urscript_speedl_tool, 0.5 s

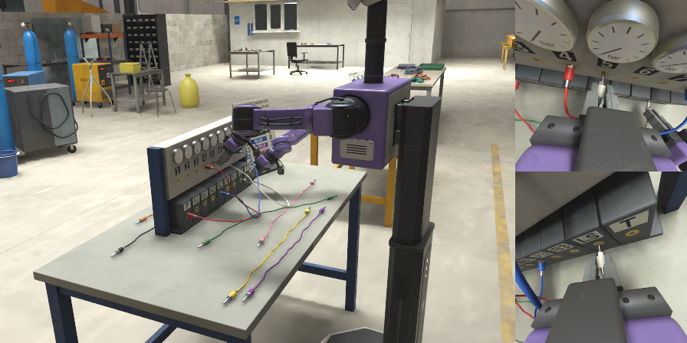R -50 659 1964, -69 72 3, 39 35 85, 15. L -157 529 1804, -58 77 27, 42 -1 91, 15. Base. Camera 729, -1 30 95, 100 2 0

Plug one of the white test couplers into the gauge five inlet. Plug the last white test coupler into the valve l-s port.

speedl(in_tool([0.005, 0.001, 0.004, 0.00, 0.00, 0.00]), a=5) # right
rq_move(255) # right
speedl(in_tool([0.038, 0.001, 0.031, 0.00, 0.00, 0.00]), a=5) # left
rq_move(255) # left
set_base([0.000, 0.000, 0.000])
